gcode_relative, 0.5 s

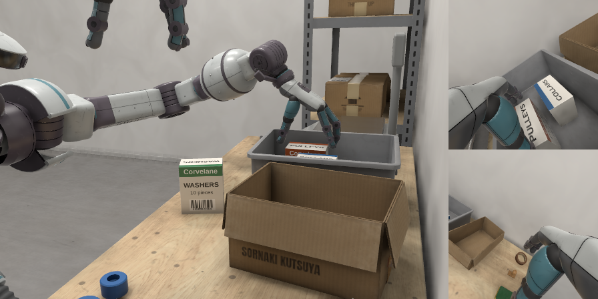R 601 -95 462, 0 0 -100, 100 0 0, 119, tips 21 -13 152, 30 130 154, 6 130 155. L 741 511 152, -1 0 -100, -100 -2 1, 119, tips 21 14 152, 30 -130 153, 6 -130 155. Camera 958 -656 484, -35 89 -29, 93 36 -3

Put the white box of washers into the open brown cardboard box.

T2 G91 G1 X-57.8 Y-49.6 Z48.6 A-0.5 B0.0 C-17.2 S113.8
T2 M100 (thumb) 0.2 -3.4 0.6
T2 M100 (index) -0.3 1.7 0.4
